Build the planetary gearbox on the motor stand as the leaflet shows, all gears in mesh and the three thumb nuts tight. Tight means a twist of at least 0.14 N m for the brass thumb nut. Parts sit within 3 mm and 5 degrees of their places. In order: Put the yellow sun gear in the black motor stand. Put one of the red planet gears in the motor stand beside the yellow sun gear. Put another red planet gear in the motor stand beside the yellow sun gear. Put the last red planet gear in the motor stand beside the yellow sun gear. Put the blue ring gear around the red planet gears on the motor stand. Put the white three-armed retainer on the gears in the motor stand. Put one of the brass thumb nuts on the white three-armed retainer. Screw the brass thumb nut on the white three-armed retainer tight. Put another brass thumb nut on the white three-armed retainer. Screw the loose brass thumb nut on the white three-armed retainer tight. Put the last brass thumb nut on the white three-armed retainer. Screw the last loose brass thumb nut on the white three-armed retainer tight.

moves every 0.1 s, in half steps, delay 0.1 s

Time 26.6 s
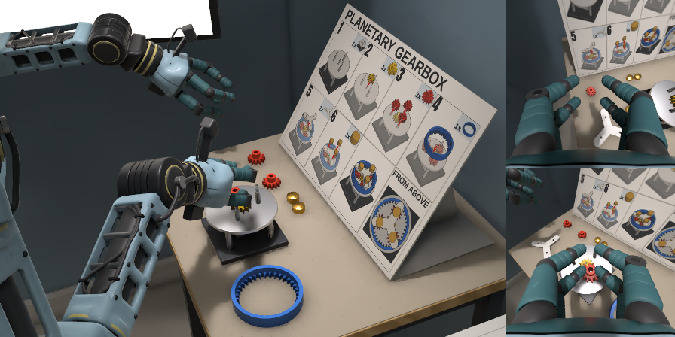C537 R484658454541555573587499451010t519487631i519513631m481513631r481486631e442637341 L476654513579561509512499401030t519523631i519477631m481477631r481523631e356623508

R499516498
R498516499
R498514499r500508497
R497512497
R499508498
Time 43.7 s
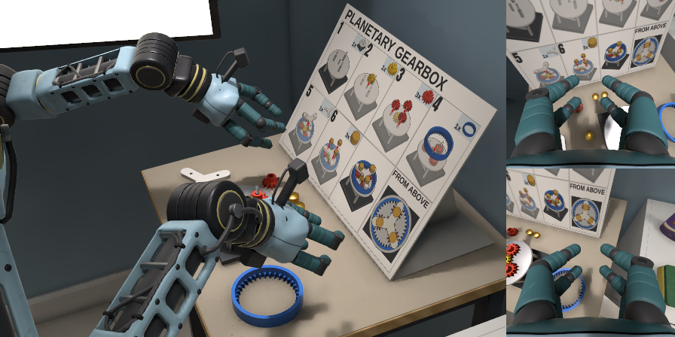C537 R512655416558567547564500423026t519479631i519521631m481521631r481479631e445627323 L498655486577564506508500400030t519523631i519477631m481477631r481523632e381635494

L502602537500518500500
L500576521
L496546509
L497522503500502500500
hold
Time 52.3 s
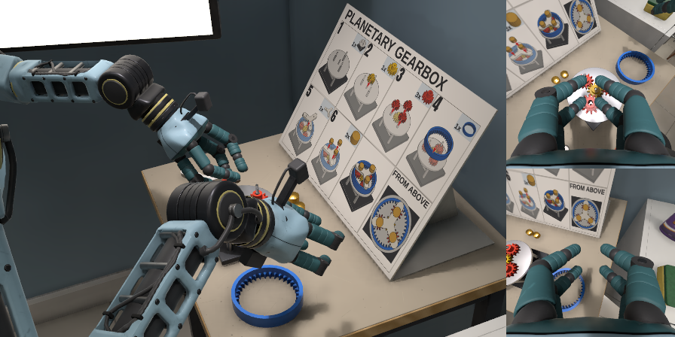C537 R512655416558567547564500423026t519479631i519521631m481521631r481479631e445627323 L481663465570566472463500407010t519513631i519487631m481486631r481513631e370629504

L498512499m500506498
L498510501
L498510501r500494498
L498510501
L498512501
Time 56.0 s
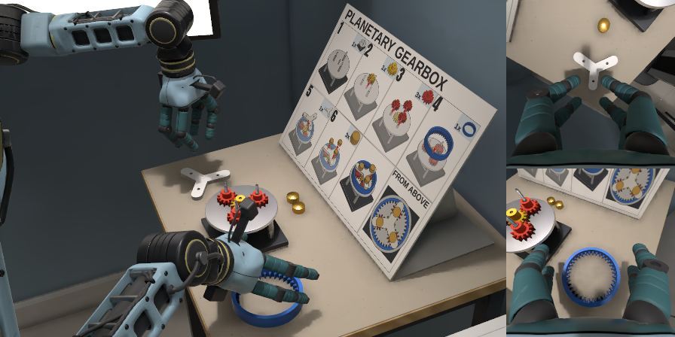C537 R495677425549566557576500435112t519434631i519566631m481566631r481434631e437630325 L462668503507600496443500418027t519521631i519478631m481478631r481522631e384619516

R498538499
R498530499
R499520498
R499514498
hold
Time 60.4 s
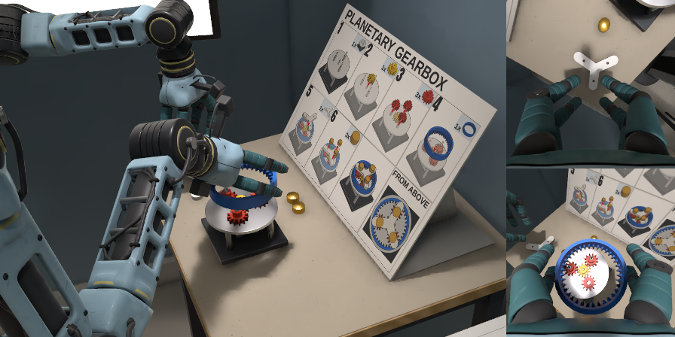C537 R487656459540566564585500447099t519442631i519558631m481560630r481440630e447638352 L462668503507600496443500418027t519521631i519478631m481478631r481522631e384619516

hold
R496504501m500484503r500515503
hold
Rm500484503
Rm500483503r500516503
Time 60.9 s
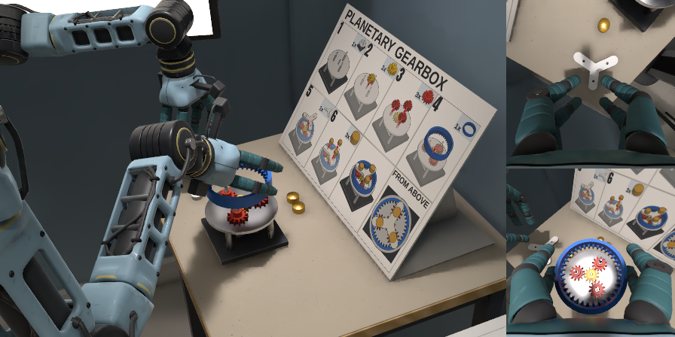C537 R485658463539566565586500448099t519442631i519558631m481560631r481440631e448638355 L462668503507600496443500418027t519521631i519478631m481478631r481522631e384619516

hold
Rr500517503
Rm500482503
hold
R499502498498500501500r500518503
R502508499497500503500m500481503
R504520499495500504500
R502532499r500519503
R499536498
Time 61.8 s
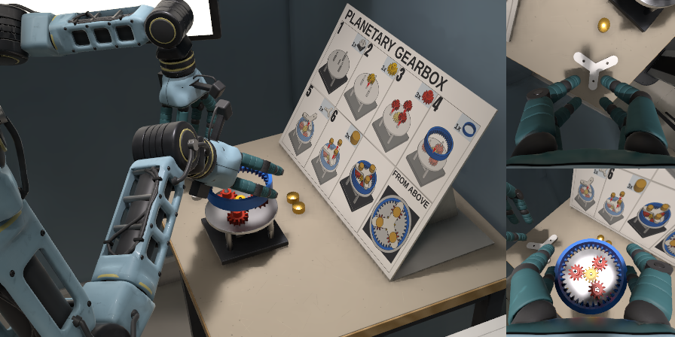C537 R486660463538567563586500448099t519442631i519558631m481560631r481440631e448638355 L462668503507600496443500418027t519521631i519478631m481478631r481522631e384619516

R499532498m500480503
R499522498r500520503
R499514498
Rm500479503
Rr500521503
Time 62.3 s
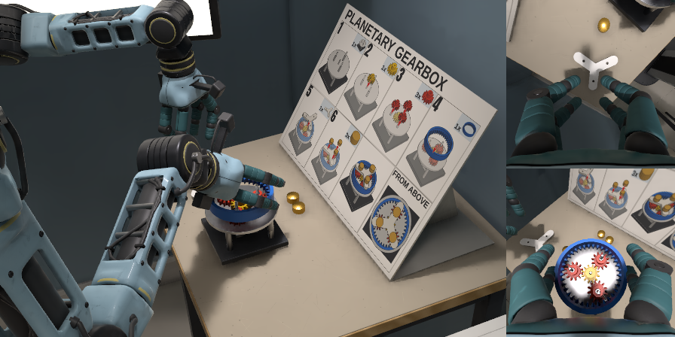C537 R486666463538568563586500448099t519442631i519558631m481560631r481440631e447639355 L462668503507600496443500418027t519521631i519478631m481478631r481522631e384619516

hold
Rm500478503
Rr500522503
hold
Rr500523503
Rm500477503
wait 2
R499500496m500476503r500524503
R497502497502500499500
R497506497
R498508499r500525503
R499508498m500475503
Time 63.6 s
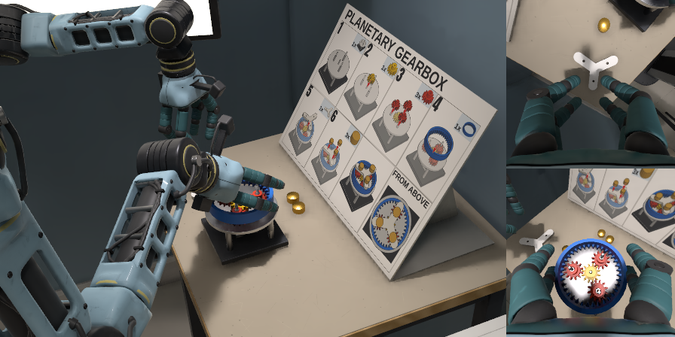C537 R486667463538568563586500448099t519442631i519558631m481559631r481440631e446639355 L462668503507600496443500418027t519521631i519478631m481478631r481522631e384619516

R499510498
R499510498r500526503
R499510496
R499508498m500474503
R499506498
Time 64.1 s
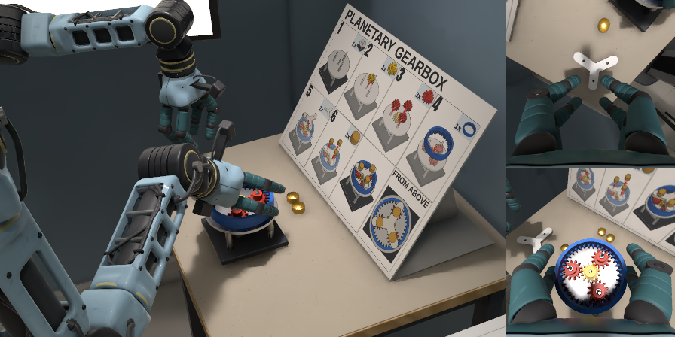C537 R486669463538567563586500448099t519442631i519558631m481559631r481441631e446639354 L462668503507600496443500418027t519521631i519478631m481478631r481522631e384619516

R499504498r500527503
Rm500473503
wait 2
Rt500489498i500504500m500506499r500494499
Rt500488497i500506499m500507498r500493498
Rt500488497m500508498r500492498
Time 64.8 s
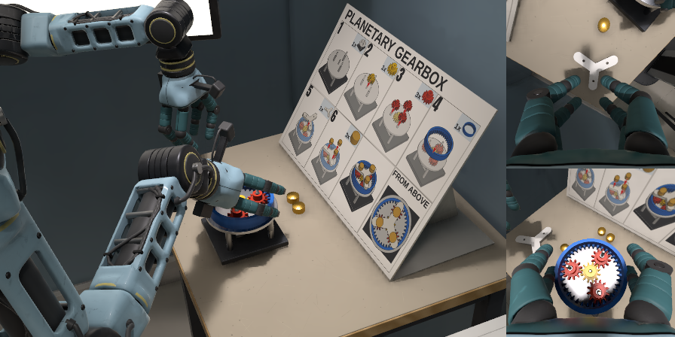C537 R486669463538567563586500448107t519437631i519559631m481561631r481439631e446639354 L462668503507600496443500418027t519521631i519478631m481478631r481522631e384619516

Rt500492497i500506499m500509497r500492497
Ri500505499m500505499r500495499
Ri500505499
Ri500505499m500502500
Ri500505499m500502500r500498500
Ri500505499m500503500r500497500
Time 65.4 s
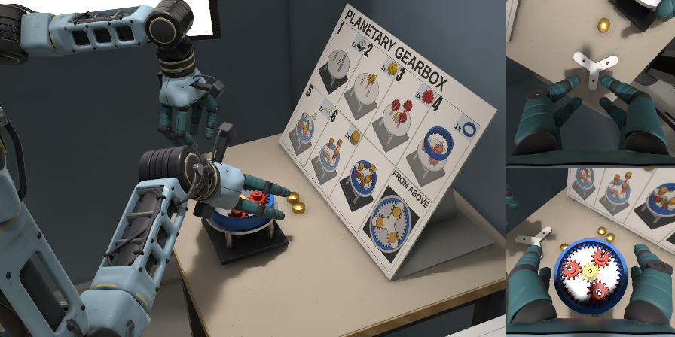C537 R486670462538567563586500448112t519426627i519568629m481570628r481430628e446639354 L462668503507600496443500418027t519521631i519478631m481478631r481522631e384619516

Ri500505498m500503499r500497499
Rr500497499
Ri500502499
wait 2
R498492499
R498484499
R498472499
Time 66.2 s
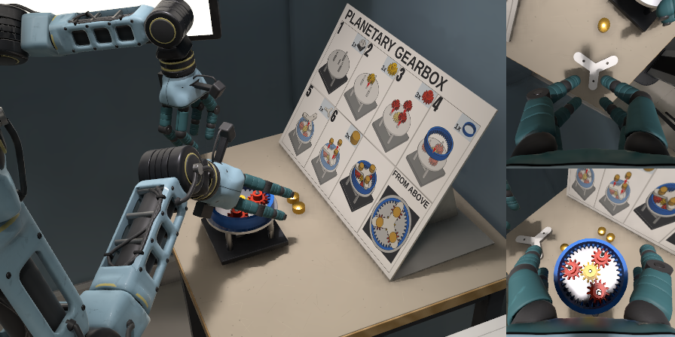C537 R486669462538568563586500448112t519426627i519575627m481574627r481426627e446639354 L462668503507600496443500418027t519521631i519478631m481478631r481522631e384619516

R499462498e513496502
R499452498
R499448498
R498452499
R498460499
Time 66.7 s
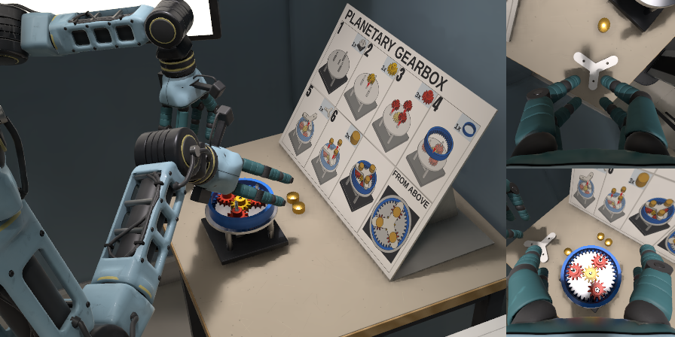C537 R486661462538567563586500448112t519426627i519575627m481574627r481426627e447638355 L462668503507600496443500418027t519521631i519478631m481478631r481522631e384619516

R498474499
hold
R499494498
hold
hold
hold
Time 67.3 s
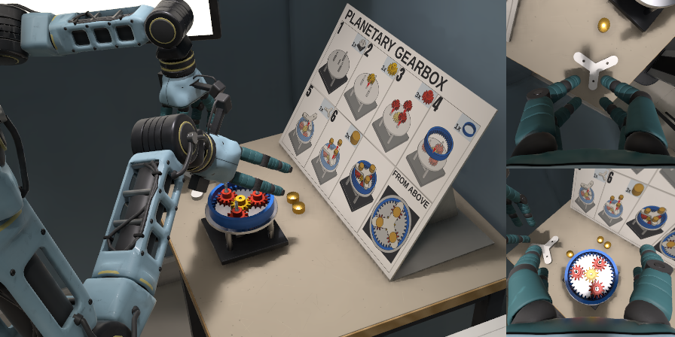C537 R486657462538567563586500448112t519426627i519575627m481574627r481426627e448638356 L462668503507600496443500418027t519521631i519478631m481478631r481522631e384619516

Lt500507502i500494502m500493502r500506502
Lt500521504i500479504m500479504r500521504
Lt500533502i500466502m500466502r500535502
Lt500534499i500463499m500463499r500538499
Lt500526496i500472496m500472496r500528496
hold
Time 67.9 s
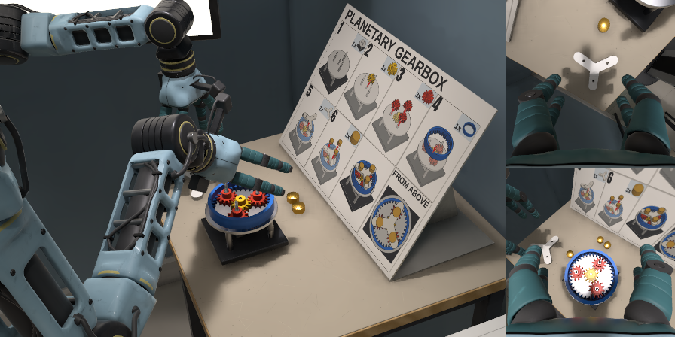C537 R486657463538567563586500448112t519426627i519575627m481574627r481426627e448638356 L462668503507600496443500418095t519556634i519445634m481445634r481555634e384619516

hold
Li500497499m500497499
R501498496 L498502499501500502500t500495500i500506500m500506500r500495500
R511496480500502500500 L496518495501500504500t500488500i500512500m500512500r500488500
R524494460501506502500 L495538491504502507500t500488500i500512500m500512500
R545492425501512502500e510488441 L490566493507506509500t500489500i500511500m500511500r500490500
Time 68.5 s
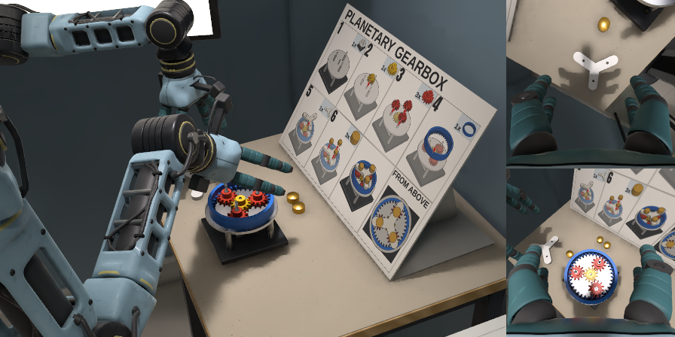C537 R486657462538568563586500448112t519426627i519575627m481574627r481426627e448638355 L462669503506600496443500418104t519560631i519440631m481440631r481561632e384619516

R565488394503518503500e512480418 L483582499507512509500t500489500i500511500m500511500r500490500
R578486372502522501500e511472399 L480576504506514507500t500489495i500511496m500511496r500489498
R583486362501522502500 L481558505505512503500t500489490i500511491m500511491r500490494
R582486358500522500500 L487534504t500484483i500514485m500514485r500489488
R584486357498524501500 L492516502502504499500t500486485i500515484m500515484r500484483
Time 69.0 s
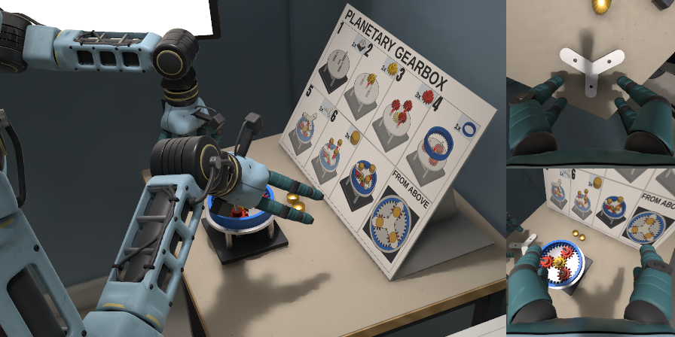C537 R498655442543568560579503439112t519426627i519575627m481574627r481426627e450634339 L460682503501600499437500422069t519542627i519457628m481457628r481544630e384621514

R584484357498524499500e501444402 Lt500489488i500513487m500513487r500486485
R585484359497524497500e503440410 Lt500493493i500509490m500509490r500489488
R579484369497522497500e502440418 Lt500498497i500503496m500503496r500493492
R571484384497520497500e498446434 L499498498t500498498i500502497m500502497r500498497
R554486412497516497500 Lt500500499i500500499m500500499r500501500
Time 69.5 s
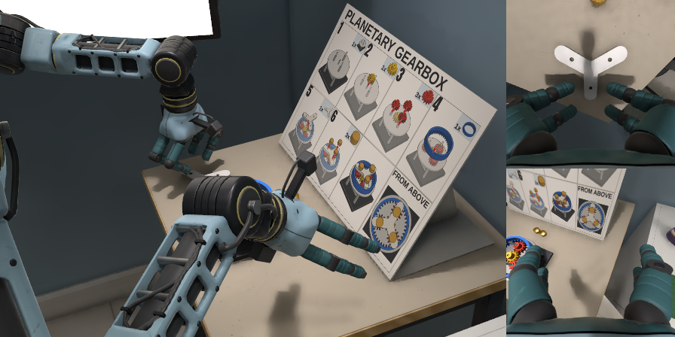C537 R515652414552568552569502428112t519426627i519575627m481574627r481426627e450623320 L459685504501600500436500423035t519525610i519474611m481474611r481526611e384622513

R536490438 Lt500497498i500504498m500504498r500497499
R521494465498506499500 Lt500499500i500501500m500501500r500499500
R510498483498504499500 Lt500497499i500504498m500504498r500495497
Lt500501501i500500499m500500499r500500499
Li500499500m500499500
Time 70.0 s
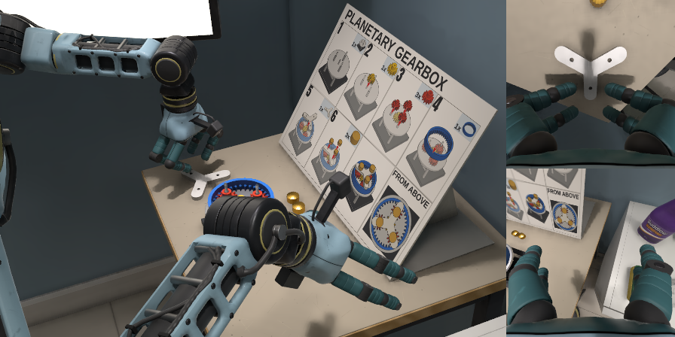C537 R523651402556568547564500423112t519426627i519575627m481574627r481426627e449617313 L459685503501600500436500423031t519523609i519476609m481476609r481524610e384621513

hold
hold
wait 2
L498514501
L498528501
L496540499
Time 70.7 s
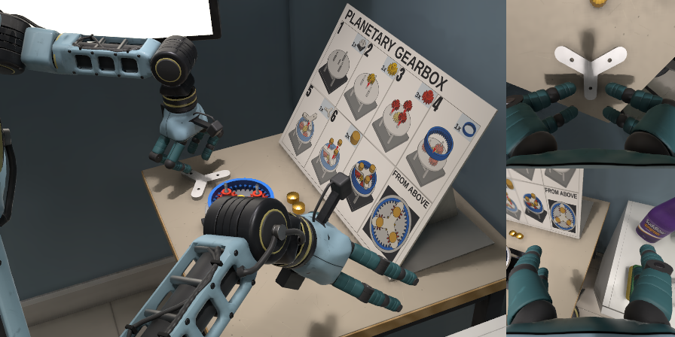C537 R523651402557568546563500423112t519426627i519575627m481574627r481426627e449618313 L459685504501600500436500423033t519524609i519475609m481475609r481524609e384622513

L496540499
L496536499
L496528501
L498518501
L498510501
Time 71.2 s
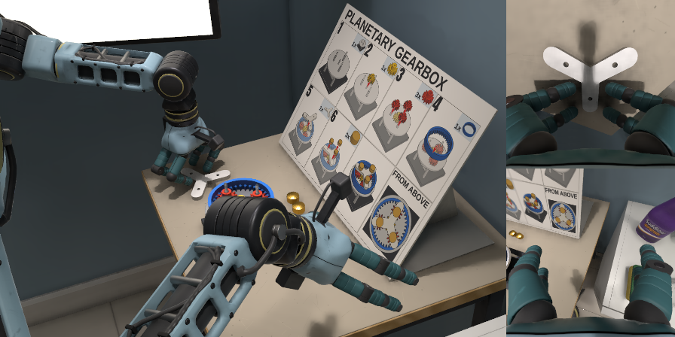C537 R523651402557568546563500423112t519426627i519575627m481574627r481426627e449618313 L459692504501600500436500423033t519524609i519475609m481475609r481524609e384623511

hold
R498498501
hold
hold
Lt500495500i500505500m500505500r500495500
hold
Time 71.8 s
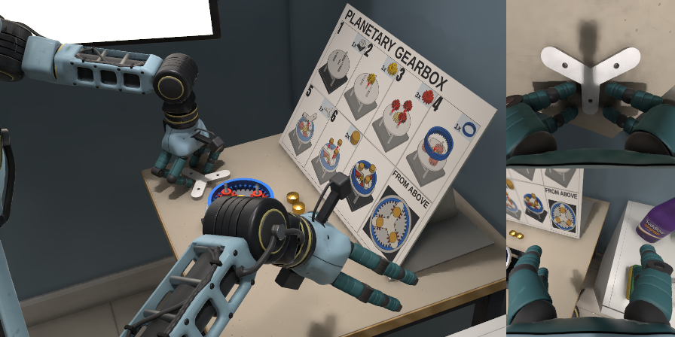C537 R523651402557568546563500423112t519426627i519575627m481574627r481426627e449618313 L459693504501600500436501423033t519524609i519475609m481475609r481524609e384623511

Lt500495500i500505500m500505500
L498506499t500495500i500505500m500505500r500495500
Lt500495500i500505500m500504500
Lm500504501r500496501
Lt500501501i500499501m500504501r500496501
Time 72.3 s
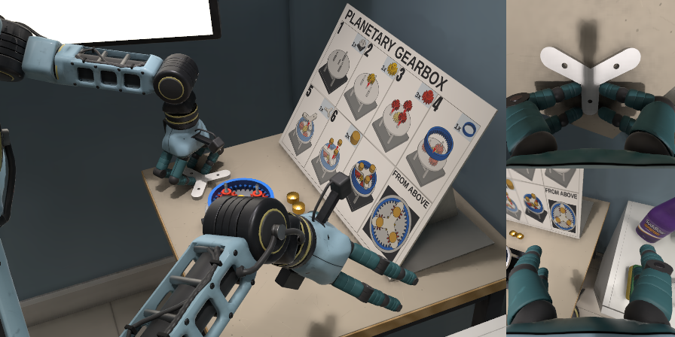C537 R523651402557568546563500423112t519426627i519575627m481574627r481426627e449618313 L459693504501600500436501423018t519517608i519482608m481482608r481517608e384623511

Lm500500501r500496501
L498504501t500499500i500502500m500501500r500499500
L498500499t500497499i500504499m500502499r500498499
L498492499
L498478499t500498499m500503498e501490510
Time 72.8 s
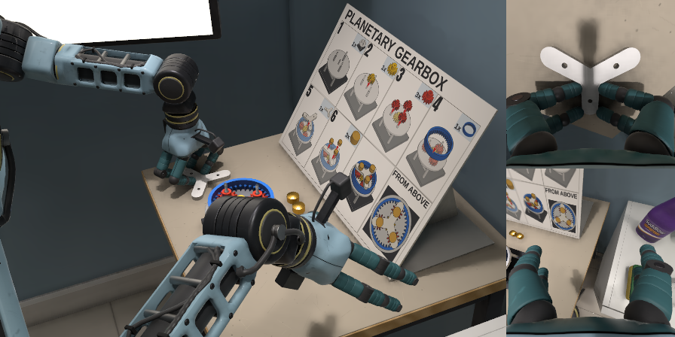C537 R523651402557568546563500423112t519426627i519575627m481574627r481426627e449618313 L459693504501600500436501423017t519516609i519483609m481483609r481515609e384623511

L499464498i500503498
L498454501i500502499m500502499r500499499
L498452501t500499499
L500464500
hold
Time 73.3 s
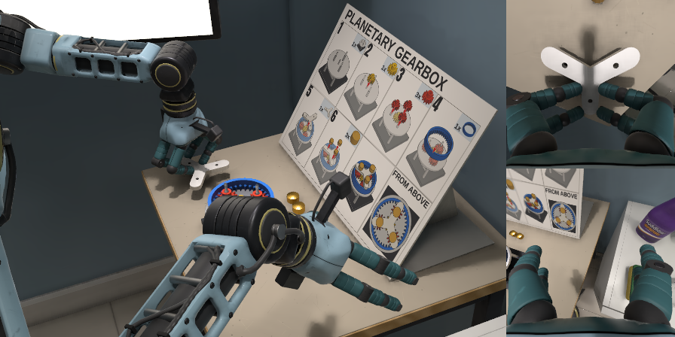C537 R523651402557568546563500423112t519426627i519575627m481574627r481426627e449617313 L459686504501600500436501423017t519516609i519483609m481484609r481516609e384621513

hold
hold
hold
L501488496
L505476490498500499500
L515450481493500498500
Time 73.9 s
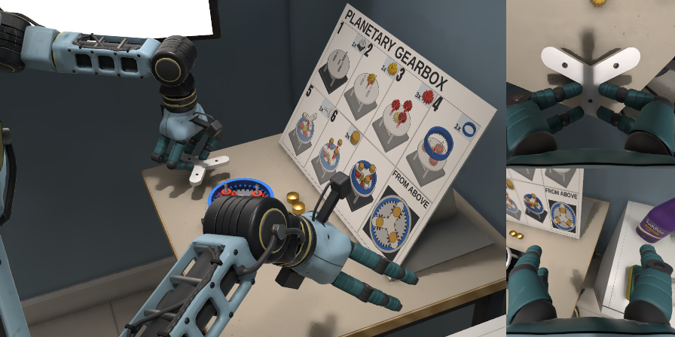C537 R523651402557568546563500423112t519426627i519575627m481574627r481426627e449617313 L459684503501600500436500423017t519516609i519483609m481484609r481516609e384621514

L525428470491500498500
L532408453491502498500
L541398438493502498500
L546402420497502497500i500503498
L552416404501500498500t500498499r500498499
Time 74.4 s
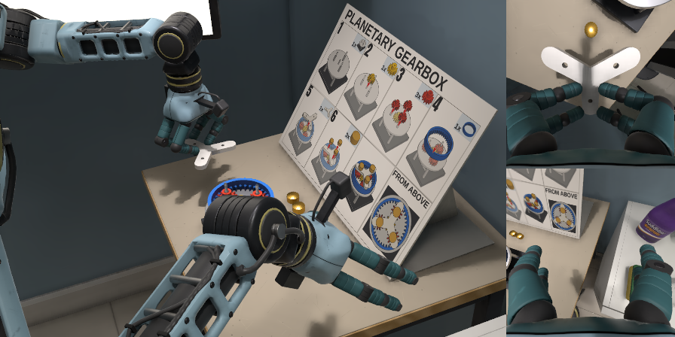C537 R523651402557568546563500423112t519426627i519575627m481574627r481426627e449617313 L464671497502600495435498424017t519516609i519483609m481484609r481516609e389620514

L554450389504498501500
L554484383507498502500
L545516387507498502500m500501499r500499499
L536534400507498502500
L525536426
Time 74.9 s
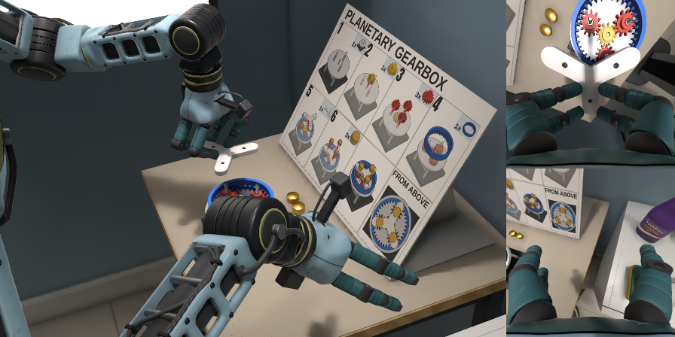C537 R523651402557568546563500423112t519426627i519575627m481574627r481426627e449617313 L475662476502600498436500423017t519516608i519483609m481484609r481516609e405622504

L515530450502498501500m500502499r500498499
L507518473
hold
Lt500499500i500502499m500501500r500499500
hold
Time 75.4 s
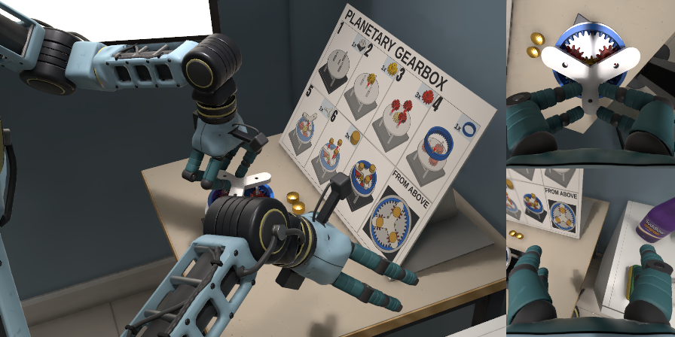C537 R523651401557568546563500423112t519426627i519575627m481574627r481426627e449617313 L478667466500600500437501422017t519516608i519483609m481484608r481516608e410623497

hold
L498504501497500497500r500499499
L498510501496498495500
L496512501e490502509
L496512501
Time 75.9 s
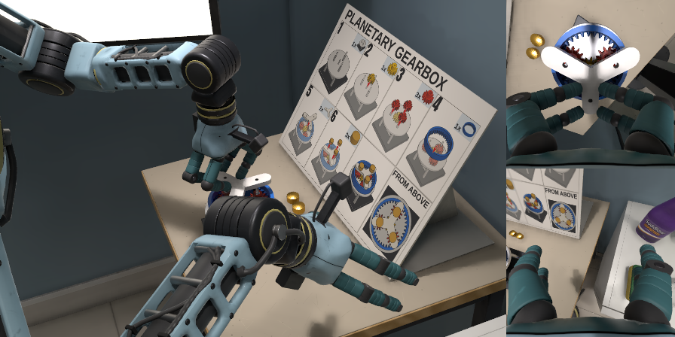C537 R523651401557568546563500423112t519426627i519575627m481574627r481426627e449617313 L479668465501600499437501422017t519516609i519483609m481484609r481516609e409624497

L496510501499500498500
L498512501
L496516501t500498499
L496520501i500503499m500502499r500499500
L496520501
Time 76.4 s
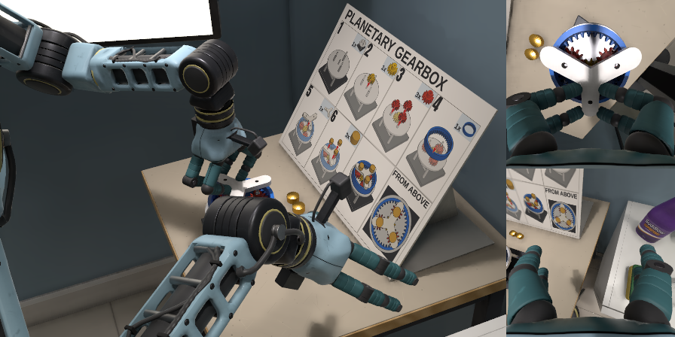C537 R523651401557568546563500423112t519426627i519575627m481574627r481426627e449618313 L478670465503600499438501422017t519516609i519483608m481484609r481516608e409624498

L498518501
L498516501
L498512501
Lt500498499m500502499r500498499
L496502501i500501499r500498499
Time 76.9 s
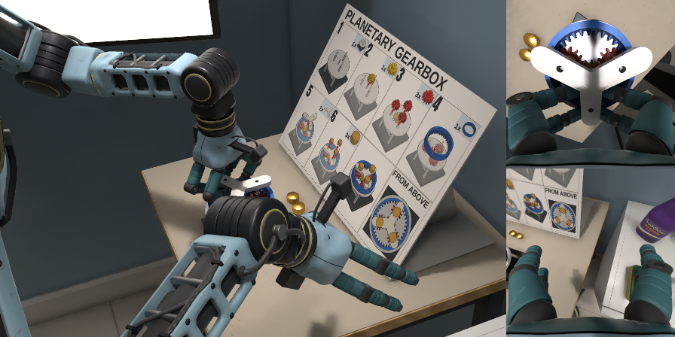C537 R523651402557568546563500423112t519426627i519575627m481574627r481426627e449618313 L478673465503600499438501422013t519515608i519485608m481485608r481515608e408625497

Lt500496501i500503501m500504501r500496501
Li500503502
Lt500496502i500503502m500503502r500497502
L498500501t500496501i500504501m500498502r500502502
Lt500495500i500505500m500497501r500503501
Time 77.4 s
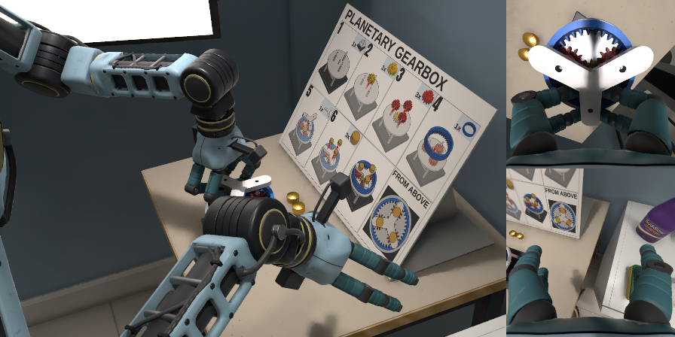C537 R523651401557568546563500423112t519426627i519575627m481574627r481426627e449618313 L478673466503600499437501422006t519510609i519488609m481489608r481511608e408625498

Lt500495500i500505500
Lt500514500i500488500m500488501r500512501
Lt500518500i500483500m500483501r500518501
Li500484500m500482501r500519501
Lt500508500m500485501r500516501
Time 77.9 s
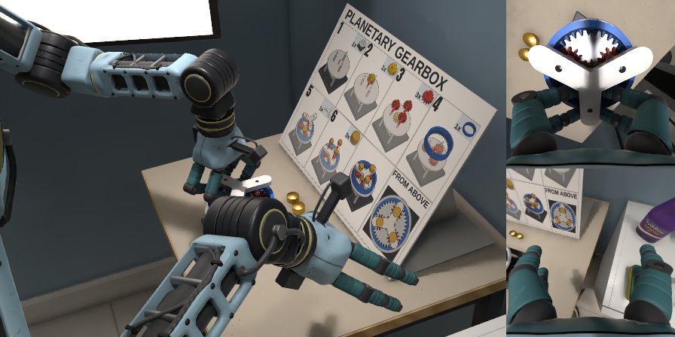C537 R523651401557568546563500423112t519426627i519575627m481574627r481426627e449618313 L478673466503600499437501422017t519517610i519484610m481482608r481518608e408625497

Lm500489501
Lr500511501
Lt500501500r500511502
Lm500489502
hold
Lr500512502
L498500501
L498496501m500489502
L498490501
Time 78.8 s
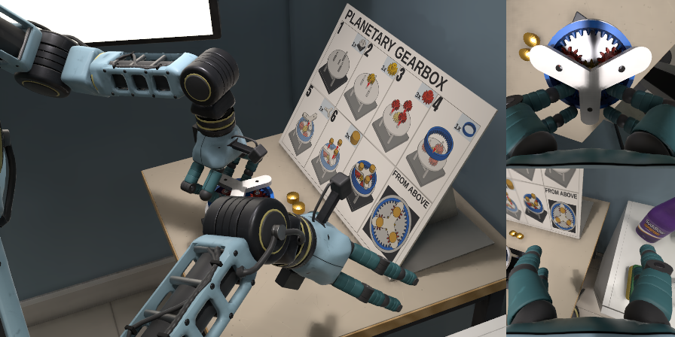C537 R523651401557568546563500423112t519426627i519575627m481574627r481426627e449618313 L478673466503600499437501422034t519525610i519475610m481475609r481525609e408625497

L498484501r500511502
L498482501m500493500r500506500
L498482501m500500499r500500499
L498486501m500501498r500499498
Lm500501499r500499499
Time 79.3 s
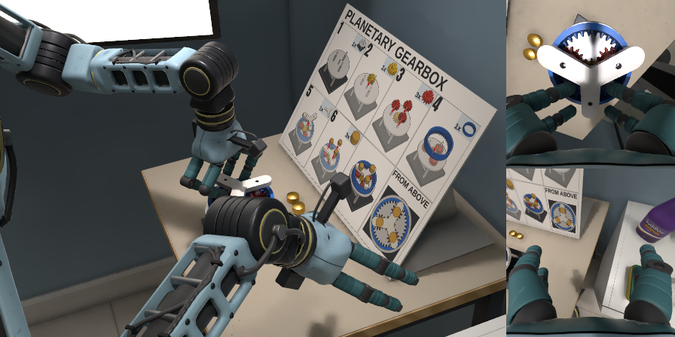C537 R523651402557568546563500423112t519426627i519575627m481574627r481426627e449618313 L478670466503600499438501422034t519525610i519475610m481473611r481526611e408624498

Lm500501499
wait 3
L496496501t500496499i500504499m500504499r500496499
L496494501
Lt500496499i500505499m500504499
Lt500495500i500505500m500505500r500495500
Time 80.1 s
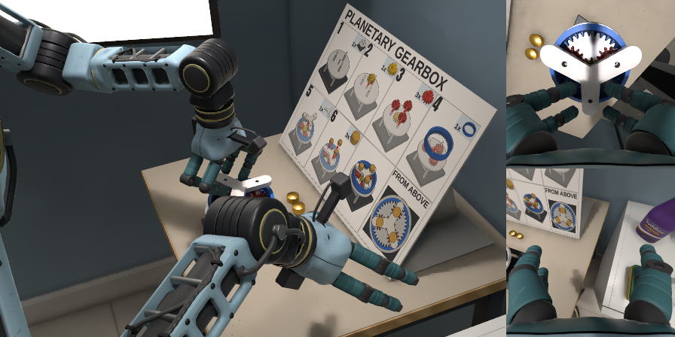C537 R523651402557568546563500423112t519426627i519575627m481574627r481426627e449618313 L478669466503600499437501422030t519523609i519477609m481477609r481524610e409624498

Lt500495500i500505500m500505500r500495500
Lt500495500i500505500m500505500r500495500
Lt500495500i500505500m500505500r500495500
Lt500500501i500500501m500505500r500495500
Lt500501500i500499500m500505500r500495500
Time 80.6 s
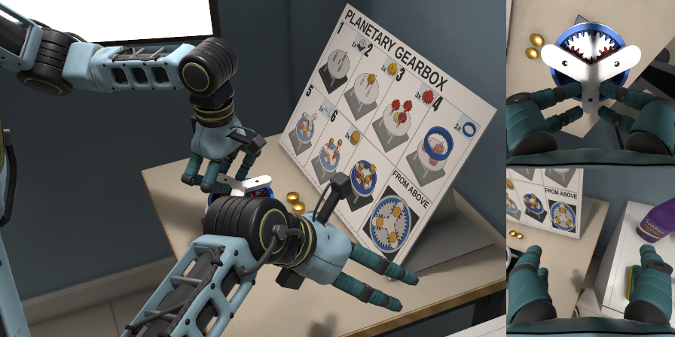C537 R523651402557568546563500423112t519426627i519575627m481574627r481426627e449618313 L478669466503600499437501422018t519517609i519483609m481483609r481517609e409624498

Lt500499500i500501500m500501500r500499500
Lt500497498i500504498m500502498r500498498
L498498501
L498496501
L497496503
Lt500498499
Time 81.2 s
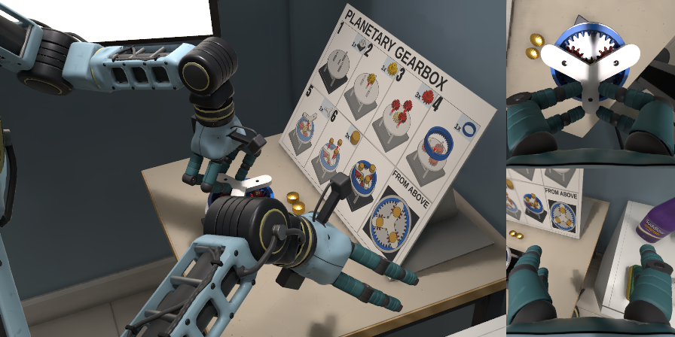C537 R523651402557568546563500423112t519426627i519575627m481574627r481426627e449618313 L478668466503600499437501422017t519516609i519483609m481485609r481515609e409624498

hold
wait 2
L497498503
L495498504500502500500
hold
hold
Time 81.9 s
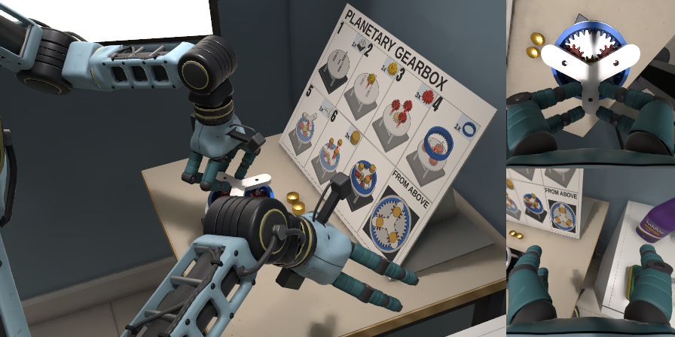C537 R523651402557568546563500423112t519426627i519575627m481574627r481426627e449618313 L478668466503600499437501422017t519516609i519483609m481485609r481515609e408624498

hold
L498500501
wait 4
L498500501
L498502499
hold
L498504501
L498504501
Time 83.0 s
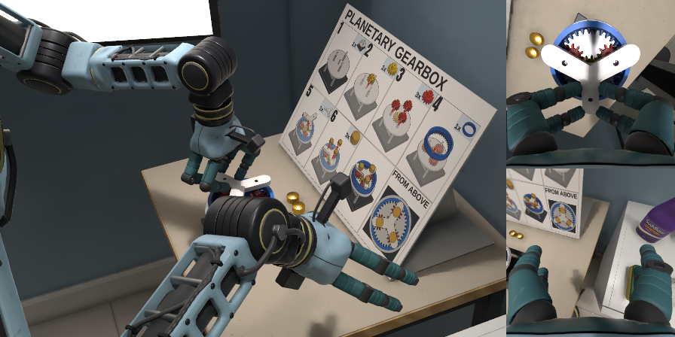C537 R523651402557568546563500423112t519426627i519575627m481574627r481426627e449618313 L478669466503600499437501423017t519516609i519483609m481485609r481515609e408624498

L498504501
hold
hold
L498500501
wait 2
L498502501
L498506501
